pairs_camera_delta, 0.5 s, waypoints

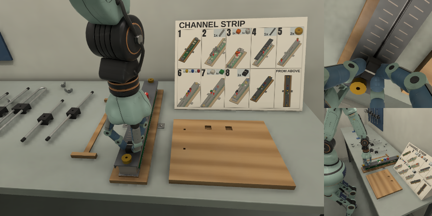R -65 88 494, 5 83 56, 99 2 -11, 8, tips 0 -25 146, 5 2 147, -5 2 147. Base. Camera 404, -5 -83 -56

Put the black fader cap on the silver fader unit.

position x=+0 y=+4 z=+2 rotation rx=+0.0 ry=-0.7 rz=-0.4 grip=+11 thumb thumb_x=+0 thumb_y=+18 thumb_z=-8 index index_x=-25 index_y=-13 index_z=-20 middle middle_x=+24 middle_y=-13 middle_z=-19 | base forward=-1 left=+0 turn_left=+0.0
